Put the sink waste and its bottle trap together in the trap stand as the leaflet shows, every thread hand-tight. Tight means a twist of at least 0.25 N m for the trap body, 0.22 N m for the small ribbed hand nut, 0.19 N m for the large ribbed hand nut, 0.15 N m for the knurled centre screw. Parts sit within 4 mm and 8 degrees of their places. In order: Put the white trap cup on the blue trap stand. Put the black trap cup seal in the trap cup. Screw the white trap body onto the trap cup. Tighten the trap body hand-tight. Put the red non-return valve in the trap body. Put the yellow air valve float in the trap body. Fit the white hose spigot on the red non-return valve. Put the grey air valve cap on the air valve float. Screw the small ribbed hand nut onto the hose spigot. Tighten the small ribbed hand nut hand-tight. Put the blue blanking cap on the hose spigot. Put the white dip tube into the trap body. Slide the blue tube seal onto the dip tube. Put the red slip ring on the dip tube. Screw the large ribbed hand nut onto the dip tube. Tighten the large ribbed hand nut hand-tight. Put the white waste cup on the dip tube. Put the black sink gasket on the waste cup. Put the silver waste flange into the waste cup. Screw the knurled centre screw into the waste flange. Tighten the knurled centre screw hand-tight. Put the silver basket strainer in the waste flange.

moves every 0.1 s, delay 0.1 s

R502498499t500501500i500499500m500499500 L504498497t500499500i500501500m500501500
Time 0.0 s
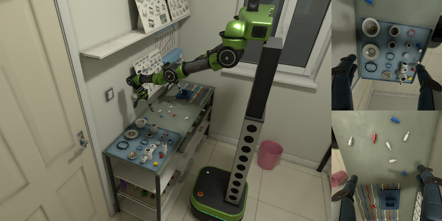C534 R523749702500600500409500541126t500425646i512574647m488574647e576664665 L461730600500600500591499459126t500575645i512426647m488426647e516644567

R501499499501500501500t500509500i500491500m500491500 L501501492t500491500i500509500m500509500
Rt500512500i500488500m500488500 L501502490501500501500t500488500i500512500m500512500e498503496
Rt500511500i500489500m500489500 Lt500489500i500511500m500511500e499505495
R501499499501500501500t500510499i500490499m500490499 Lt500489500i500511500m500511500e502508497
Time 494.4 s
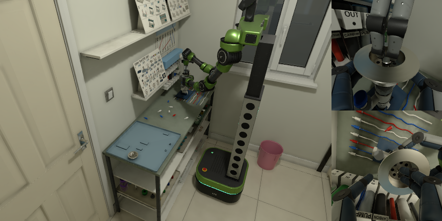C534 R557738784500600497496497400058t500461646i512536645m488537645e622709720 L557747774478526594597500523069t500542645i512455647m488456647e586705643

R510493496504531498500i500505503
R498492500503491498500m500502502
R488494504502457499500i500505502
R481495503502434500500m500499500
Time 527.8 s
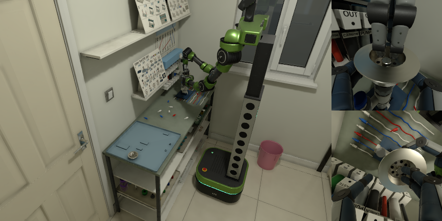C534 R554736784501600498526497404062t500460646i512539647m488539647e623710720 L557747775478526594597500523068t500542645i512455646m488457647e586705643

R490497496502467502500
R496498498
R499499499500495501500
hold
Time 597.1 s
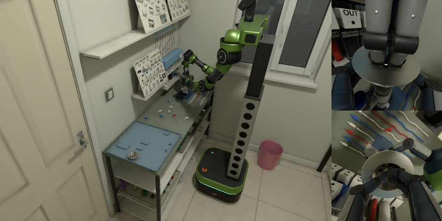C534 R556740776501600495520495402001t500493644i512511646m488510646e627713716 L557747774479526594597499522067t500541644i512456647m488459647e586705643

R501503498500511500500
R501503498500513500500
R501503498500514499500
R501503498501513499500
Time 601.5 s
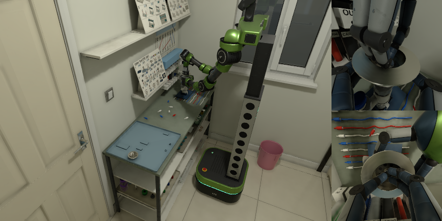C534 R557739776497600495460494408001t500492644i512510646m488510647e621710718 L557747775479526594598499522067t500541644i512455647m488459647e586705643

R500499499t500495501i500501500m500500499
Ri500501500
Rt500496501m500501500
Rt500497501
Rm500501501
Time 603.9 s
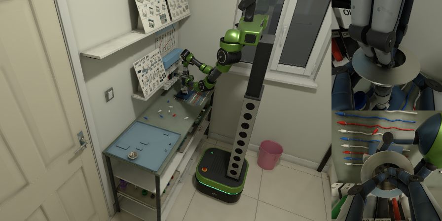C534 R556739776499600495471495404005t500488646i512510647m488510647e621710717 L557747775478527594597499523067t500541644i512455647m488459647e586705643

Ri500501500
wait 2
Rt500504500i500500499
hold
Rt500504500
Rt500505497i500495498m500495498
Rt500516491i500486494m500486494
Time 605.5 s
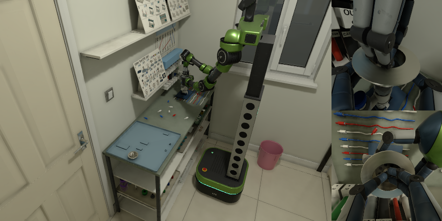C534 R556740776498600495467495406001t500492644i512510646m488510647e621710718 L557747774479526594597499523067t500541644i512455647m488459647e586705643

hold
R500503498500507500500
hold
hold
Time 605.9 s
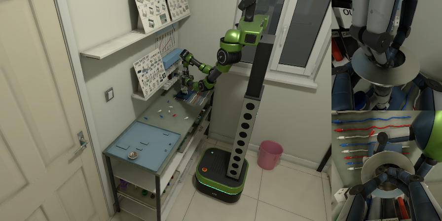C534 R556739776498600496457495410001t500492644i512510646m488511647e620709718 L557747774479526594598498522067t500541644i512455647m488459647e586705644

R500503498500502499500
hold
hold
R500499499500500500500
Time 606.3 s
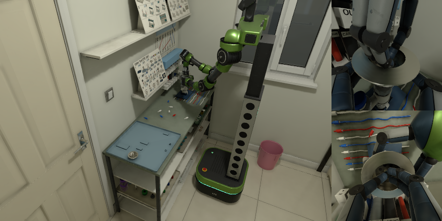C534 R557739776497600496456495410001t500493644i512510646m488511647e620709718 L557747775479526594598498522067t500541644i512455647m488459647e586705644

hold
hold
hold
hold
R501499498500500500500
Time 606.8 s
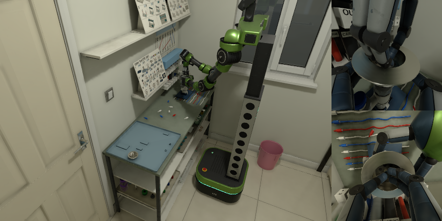C534 R557739776497600495456495410001t500492644i512510646m488511647e620709718 L557747775479527594598499522067t500541644i512455647m488459647e586705644

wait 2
R500499499
hold
Rt500519489i500483492m500481491
Rt500507497i500493497m500491496
Rt500497501i500500499m500499499
Rt500496501i500501500
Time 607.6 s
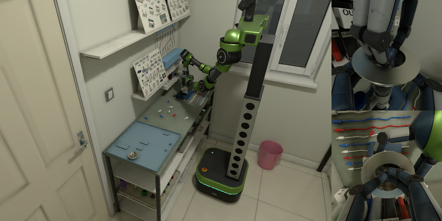C534 R557739776497600495457494410001t500492644i512510646m488511647e620709718 L557747775479526594597499522067t500541644i512455647m488459647e586705643

Rt500495501
Rt500495502
Rt500496502m500499500
Rt500496502i500502501
R500498498
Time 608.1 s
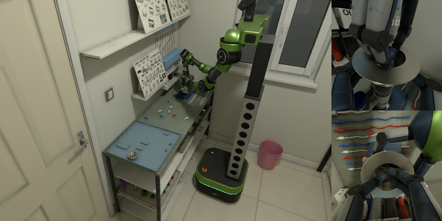C534 R557739776497600495456494410004t500489645i512509646m488510646e620709718 L557747775478526594597499523067t500541644i512455647m488459647e586705644

R500491498502502499500t500497501
R501483498503499498500i500502501
R506477499504484498500t500500499i500501500
R511476501504467499500t500502499
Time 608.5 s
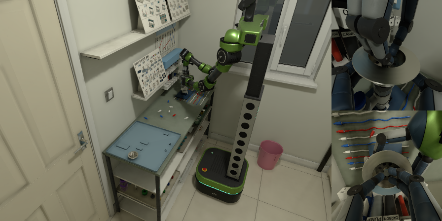C534 R557736776498600497457497410008t500486647i512511647m488510647e619709718 L557747775478527594597499523067t500541644i512455647m488459647e586705643

R517481503503452499500i500499500
R519487504502446500500
R517492504501451500500
R513495503501462500500
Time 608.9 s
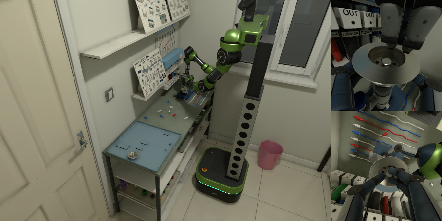C534 R561731777500600499504499400005t500488646i512511647m488510647e625712716 L557747775478526594597499523067t500541644i512455647m488459647e586705643

R508497502501476500500
hold
R502499499
hold
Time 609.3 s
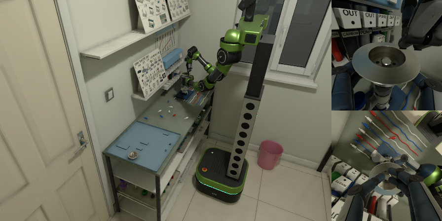C534 R564730778501600500530500405005t500488646i512510647m488510647e630714715 L557747775478526594597499523067t500541644i512455647m488459647e586705643

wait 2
L501499498
L502499498
hold
L501499498
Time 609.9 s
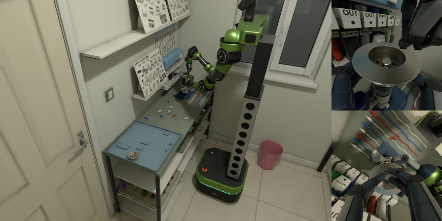C534 R564730778500600500531500405005t500488646i512510647m488510647e631714715 L557747775478527594597499523067t500541644i512455647m488459647e586705643

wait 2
Rt500492500i500508500m500509500 Lt500492500i500508499m500505499
Rt500484500i500517500m500517500 Lt500501500i500501500m500500501
Rt500484500i500517500m500517500 Lt500501500i500498500m500498500
Lt500502500i500497500m500497500
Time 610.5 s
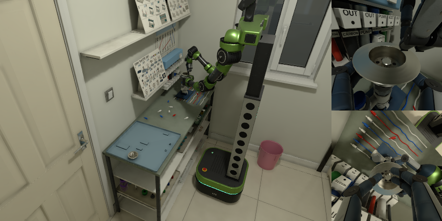C534 R564730778500600500531500405025t500478646i512520647m488520647e631714715 L557747775478526594597499523069t500543645i512455646m488458647e586705643

Lt500503500i500496500m500496500
Lt500509500i500492500m500491500
Lt500514500i500489500m500484499
Li500493500m500489500
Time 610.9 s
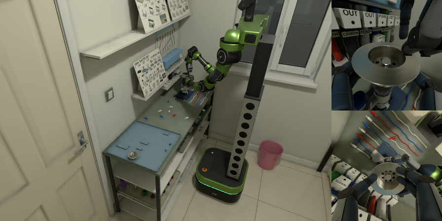C534 R564730778500600500531500405040t500471646i512528647m488528647e631714715 L557747775478526594597499523081t500548645i512448647m488452647e586705643

Lt500507501
Lm500499500
hold
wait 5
L502498494
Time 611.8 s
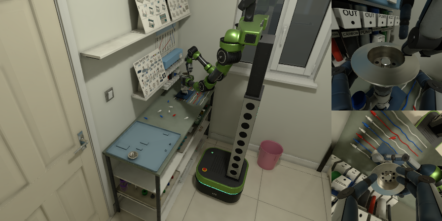C534 R564730778500600500531500405040t500471646i512528647m488528647e631714715 L557747775478526594597499523097t500558646i512443647m488443647e586705643

L503496487
L505492474
L508488459
L504486443500500504500
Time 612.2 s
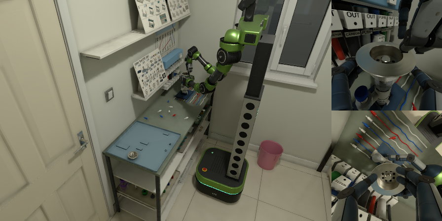C534 R564730778500600500531500405040t500471646i512528647m488528647e631714715 L558746770478527594597499523097t500558646i512443647m488443647e588708639

L492487430500499511500
L478490422500498518500
L464494420498497525500
L456497420496496530500
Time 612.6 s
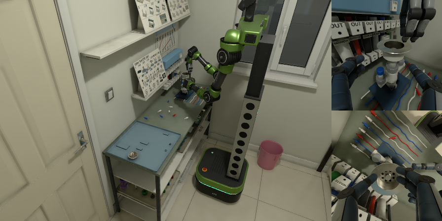C534 R564730778500600500531500405040t500471646i512528647m488528647e631714715 L556742752475525594597508523097t500558646i512443647m488443647e594716621

L452500420494496533500
L451503420491496534500
L453505419488496534500
L455507418486496533500
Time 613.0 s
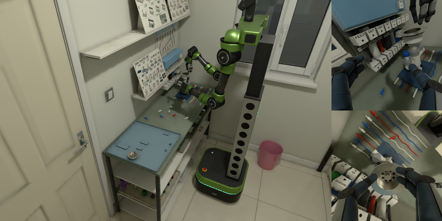C534 R564730778500600500531500405040t500471646i512528647m488528647e630714715 L540742724463519591586545525097t500558646i512443647m488443647e601720605

L458509416483497532500
L461511415480498531500
L464514414478498529500
L468516413476498526500
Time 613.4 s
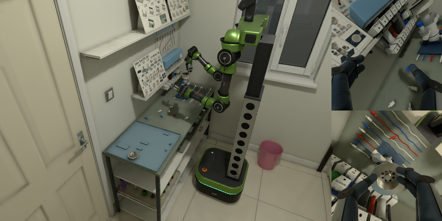C534 R564730778500600500531500405040t500471646i512528647m488528647e631714715 L526745698454521586564575516097t500558646i512443647m488443647e608721596

L473518412474499523500
L478518411472499520500
L482519410471499517500
L487520409470499514500
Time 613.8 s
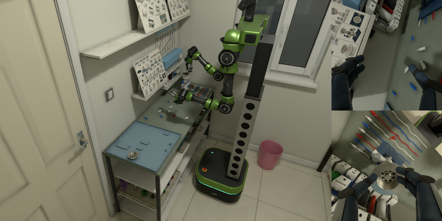C534 R564730778500600500531500405040t500471646i512528647m488528647e630714715 L517750671447531579543590494097t500558646i512443647m488443647e617720592

L492521409470500510500
L498521409470500506500
L503522409470500503500
L508522410470499500500
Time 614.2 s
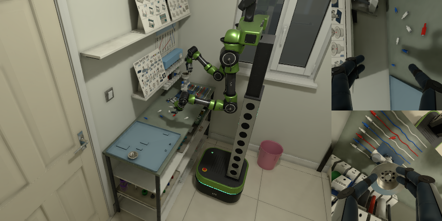C534 R564730778500600500531500405040t500471646i512528647m488528647e630714715 L514757642443548567533588465097t500558646i512443647m488443647e624719592

L513521410470499497500
L519520411471499494500
L524518412473499491500
L529517414474498488500
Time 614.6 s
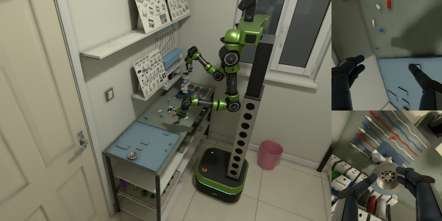C534 R564730778500600500531500405040t500471646i512528647m488528647e630714715 L518764614444567549535572440097t500558646i512443647m488443647e629718595

L535516415475497485500
L540515418477497483500
L545513420479496481500
L549511423481495478500
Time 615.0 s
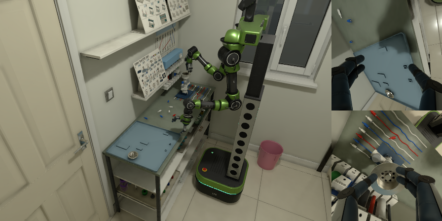C534 R564730778500600500531500405040t500471646i512528647m488528647e630714715 L529769587455585528546549426097t500558646i512443647m488443647e631718600

L554509425482494476500
L557507429484493474500
L559506433487492473500
L554504443490492474500
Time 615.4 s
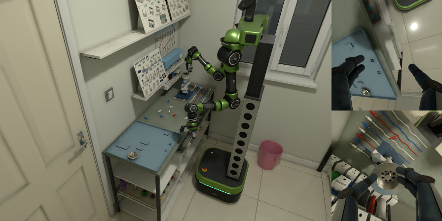C534 R564730778500600500531500405040t500471646i512528647m488528647e630714715 L545772563476597509559522422097t500558646i512443647m488443647e629718604

L545503455493492478500
L532501469495494484500
L519501482
hold
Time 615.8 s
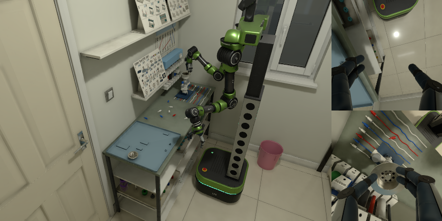C534 R564730778500600500531500405040t500471646i512528647m488528647e630714715 L559773550497600500568502427097t500558646i512443647m488443647e624719605

hold
L502500499500500499500
hold
hold
hold
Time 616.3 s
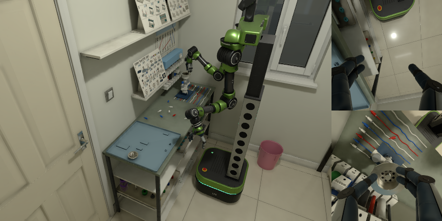C534 R564730778501600500531500405040t500471646i512528647m488528647e630714715 L561773548500600500568500427097t500558646i512443647m488443647e623719605

hold
R502500500 L501500500
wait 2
R496500491500497501500t500509500i500494500m500491500
R490500479500494501500t500511500m500489500
R480501458500488500500t500505500i500494500m500495500
R471501440500483500500t500504500i500494500m500495500
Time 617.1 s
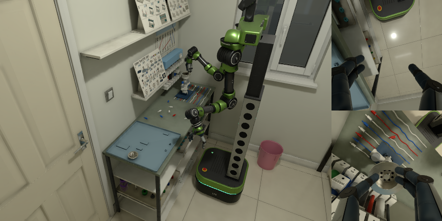C534 R563730776500600500533500406029t500477646i512525647m488522647e631714714 L561773548500600500568500427097t500558646i512443647m488443647e623719605

R464502426500479500500t500502499i500497499m500498499
R460502419500476500500t500508497i500495498m500494498
R458503417499475500500t500503499i500497499m500498499
R458503416499475500500t500506499i500494499m500495499
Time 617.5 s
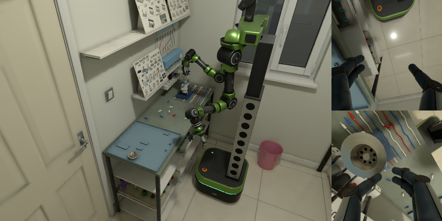C534 R552731755500600501551500414020t500482645i512519646m488518646e630715707 L561773548500600500568500427097t500558646i512443647m488443647e623719605

R458503416499475500500t500508497i500492498m500493498 L501500500
R459503416499476501500t500499501i500500501m500501501
R458502416499476501500t500494502i500503501
R459503416499477501500t500493503m500505502
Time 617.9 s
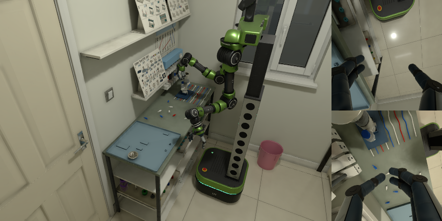C534 R538732729501600500573500431007t500489643i512513645m488512645e626715701 L561773548500600500568500427097t500558646i512443647m488443647e623719605

R458502416499477501500
R458502416499478501500
R458502416499479500500
R459503416499480500500
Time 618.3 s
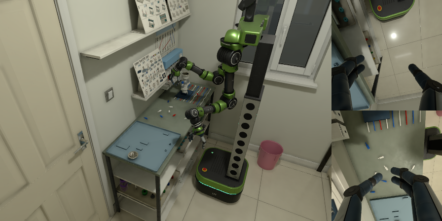C534 R526733706500600500586500449018t500482645i512517646m488517647e619712694 L561773548500600500568500427097t500558646i512443647m488443647e623719605

R459503416499481501500
R459502416499481501500
R458502416499482501500
R458502416499483501500
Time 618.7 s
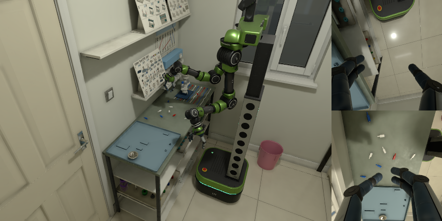C534 R511735677501600500596499471018t500482646i512517646m488517647e608706686 L561773548500600500568500427097t500558646i512443647m488443647e623719605

R459502418499484501500
R461501422499485501500
R468501436499488501500
R477500452499492501500
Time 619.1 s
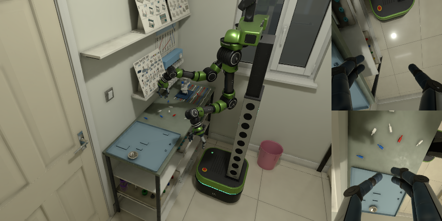C534 R497736650501600500599499489018t500482646i512517646m488517647e596694675 L561773548500600500568500427097t500558646i512443647m488443647e623719605

R487500472
R494499487499498501500
L501499501
hold
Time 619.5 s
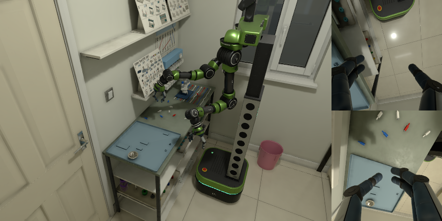C534 R491736638501600500600499496018t500482646i512517646m488517647e589685668 L561773548500600500568500427097t500558646i512443647m488443647e623719605

hold
hold
hold
hold
hold
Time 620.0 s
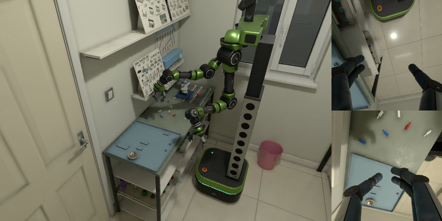C534 R491736638501600499600499497018t500482646i512517646m488517647e589685668 L561773548500600500568500427097t500558646i512443647m488443647e623719605

R501498502
hold
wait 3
B500502500
B500507500
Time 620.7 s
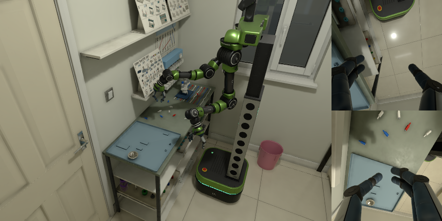C534 R491736638501600499600499497018t500482646i512517646m488517647e589685668 L561773548500600500568500427097t500558646i512443647m488443647e623719605

B500514500
B500521500
B500528500
B500535500
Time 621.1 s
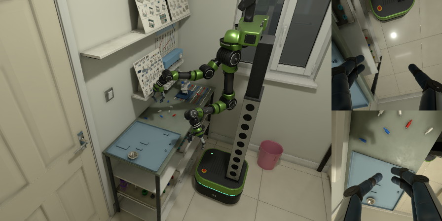C534 R489736635500600499600500497018t500482646i512517646m488517647e587685664 L559773545500600500568500427097t500558646i512443647m488443647e621719600

R501500498 B500541500
B500547500
B500551500
B500555499
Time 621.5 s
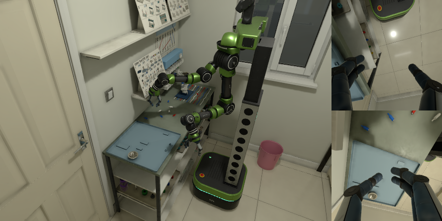C534 R481736618500600499600500497018t500482646i512517646m488517647e579685648 L550773528500600500568500427097t500558646i512443647m488443647e613719585

B500557499
B500560500
B500561500
B500561500
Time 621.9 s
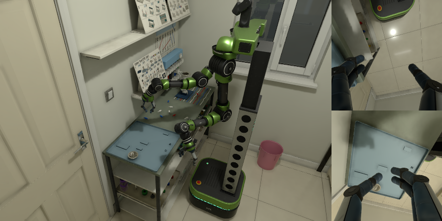C534 R469736596500600499600499497018t500482646i512517646m488517647e568685626 L539773506500600500568500427097t500558646i512443647m488443647e602719563

B500560500
B500559500
B500557500
B500553500
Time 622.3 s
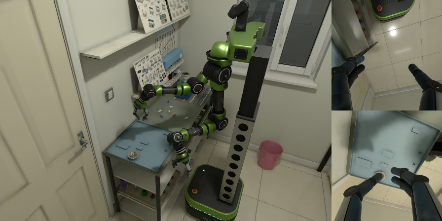C534 R457736573501600499600499497018t500482646i512517646m488517647e556685603 L527774483500600500568500427097t500558646i512443647m488443647e590719540

B500548499
B500543499
B500538500
B500532500
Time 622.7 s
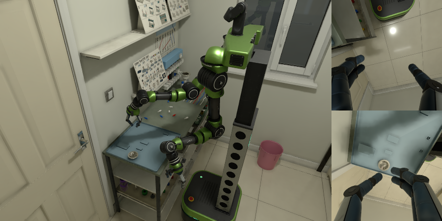C534 R448736554501600500600499496018t500482646i512517646m488517647e546686585 L517774464500600500568500427097t500558646i512443647m488443647e580719521

B500525500
B500518500
B500511500
hold
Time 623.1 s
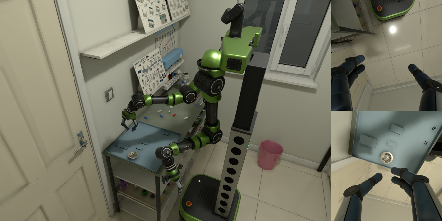C534 R442736544501600500600499496018t500482646i512517646m488517647e541686574 L512774454500600500568500427097t500558646i512443647m488443647e575719511

hold
B500500500
R502501500 L501502500
R501507498e498505499 L500508499e498508499
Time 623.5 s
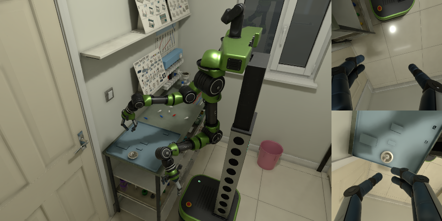C534 R442736544500600499600500496018t500482646i512517646m488517647e541686573 L512773454500600500568500427097t500558646i512443647m488443647e575719510

R500515498e499514499 L500515499e499516499
R501523500e499523500 L501523500e499524500
R501529501e499527500 L501529501e500528500
R502532502e500529500 L502533501e499529500
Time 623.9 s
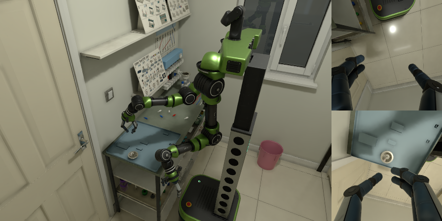C534 R442739543501600500600499496018t500482646i512517646m488517647e541689573 L511777453500600500568500427097t500558646i512443647m488443647e574722510

R502532501e499528500 L502532501e499529500
R502530501e499528500 L501530500e499529500
R501528500e499527500 L501528500e499529499
R501527500e499528500 L501528500e499529499
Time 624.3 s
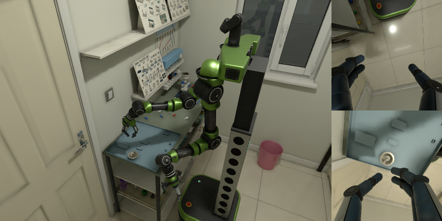C534 R442749543501600499600499496018t500482646i512517646m488517647e541698573 L512787453500600500568500427097t500558646i512443647m488443647e574731510

R501528500e499528500 L501528500e499529499
R502528501e499528500 L501529500e499529500
R502528501e499528500 L501528501e499529500
R502527501e499528500 L501527501e499529500
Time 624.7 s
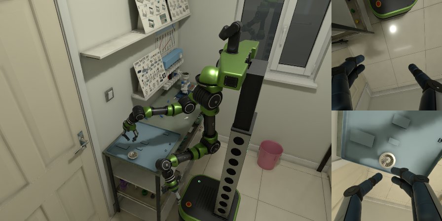C534 R442759543500600499600499496018t500482646i512517646m488517647e541707573 L512797453500600500568500427097t500558646i512443647m488443647e574741510

R502527500e499528500 L501527501e499529500
R501524500e499527500 L501524500e499529500
R501518500e499524499 L501518500e499526500
L501510500
